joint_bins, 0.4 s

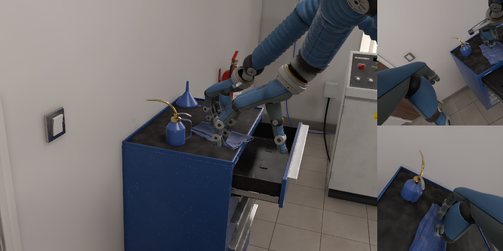R joints 130 1 -20 90 -19 -5 33, 807 -529 220, -1 -13 -99, 90 -43 5, 18, tips 27 54 196, 36 97 198, 8 98 198, -22 102 194. L joints 137 2 58 108 90 57 -77, 592 -100 338, 0 0 -100, -100 0 0, 154, tips 26 17 196, 37 -167 198, 7 -168 200, -22 -169 194. Torso joints 334. Camera 411 1042 840, 30 -88 -37, -94 -33 4

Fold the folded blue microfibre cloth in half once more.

132 154 141 119 124 123 119 42 127 116 132 128 135 131 128 133 130 128 128 128 128 128 128 128 128 128 128 255 128 128 128 128 128 128 128 128 128 128 128 128 128
